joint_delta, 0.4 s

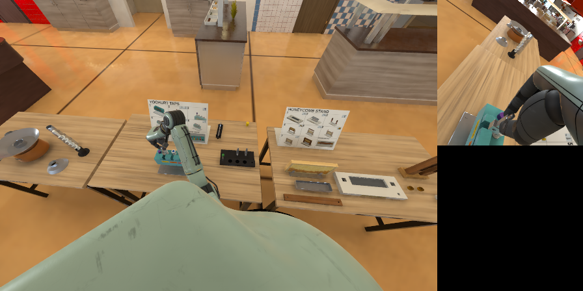R joints -78 28 98 29 -98 -39, 93 601 247, -2 2 -100, -62 78 3, 0, tips 20 44 149, 22 68 150, 8 54 76, -14 52 67. Torso joints 733. Base. Head 53 55. Camera 74 58 902, 34 46 -82, 80 -60 0

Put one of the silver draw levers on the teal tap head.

R494504459531509444500t503519494i503481492m500499500r500500500 B500500500 E499500
